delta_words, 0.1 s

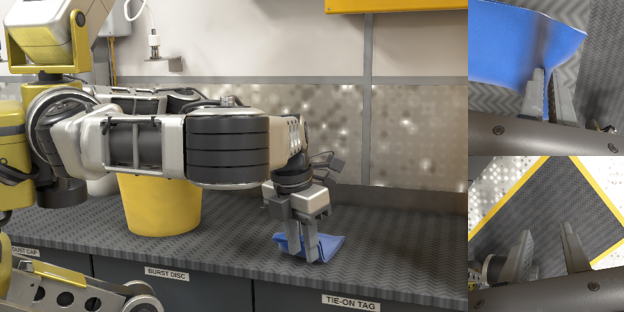R 102 378 840, 14 98 11, 61 0 -79, 31. L 126 485 1167, 4 100 -1, -52 1 -85, 8. Camera 561, -1 24 97, 100 4 0

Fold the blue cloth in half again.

R right 0 L right 17 up 21 away 27 tipaway 1 tipright 3 close 2
